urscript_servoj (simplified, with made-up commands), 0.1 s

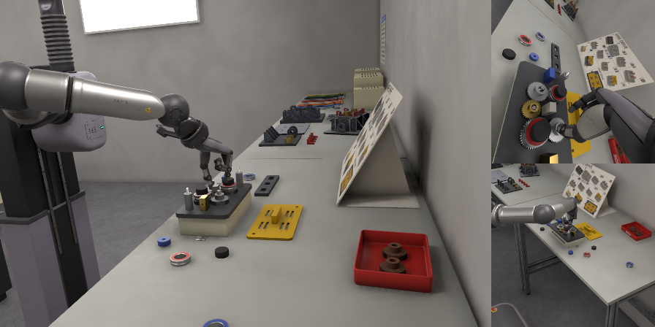R joints 114 55 56 100 -71 -37 -14, 532 -140 106, 0 0 -100, 66 75 0, 16, tips 13 19 105, 13 59 105, 6 37 54, -9 36 48. Torso joints 779. Base. Camera 855 -994 380, -28 93 -25, 96 27 -8
servoj([1.9861, 0.9673, 0.9715, 1.7520, -1.2337, -0.6529, -0.2457])
rq_move(204)
set_thumb([0.013, 0.019, 0.105])
set_index([0.013, 0.059, 0.105])
set_middle([0.006, 0.037, 0.054])
set_ring([-0.009, 0.036, 0.048])
set_torso([0.779])
set_base([0.000, 0.000, 0.0000])

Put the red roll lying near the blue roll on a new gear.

servoj([2.0525, 0.8432, 0.9359, 1.8559, -1.3742, -0.5976, 0.0642])
rq_move(202)
set_index([0.013, 0.060, 0.105])
set_middle([0.005, 0.037, 0.059])
set_ring([-0.008, 0.034, 0.053])
set_base([0.000, 0.000, -0.0001])
